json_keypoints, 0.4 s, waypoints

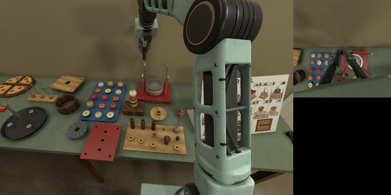R 706 202 292, 46 10 -88, 23 -97 1, 20. Base. Head 4 46. Camera 0 141 637, 69 5 -72, 7 -100 0
{"arm": {"points": [650.7, 190.0, 397.5, 701.8, 221.7, 291.7, 711.0, 182.3, 292.0]}, "base": [0.0, 0.0, 0.000], "head": [0.069, 0.804]}

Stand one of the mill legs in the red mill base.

{"arm": {"points": [649.6, 187.5, 265.1, 700.9, 215.0, 159.1, 707.7, 185.8, 159.1]}, "head": [0.072, 0.803]}
